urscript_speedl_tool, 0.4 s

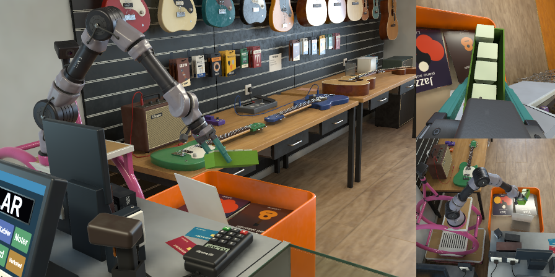R 22 518 1568, 52 85 -8, 51 -38 -77, 68. Camera 1540, -1 27 96, 100 6 0

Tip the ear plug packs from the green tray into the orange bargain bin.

speedl(in_tool([0.120, -0.099, 0.121, 0.05, 0.22, -0.76]), a=5)
rq_move(45)
